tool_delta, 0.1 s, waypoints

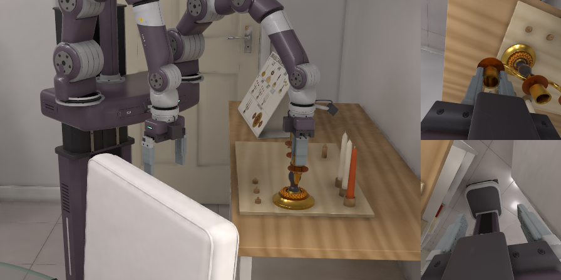R -105 555 1459, 0 100 0, -70 0 -71, 94. L 246 566 1550, 0 100 0, -11 0 99, 29. Base. Camera 751, 1 32 95, 100 -2 0

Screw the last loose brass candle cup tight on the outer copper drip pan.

R500499500 L499500499500500548515
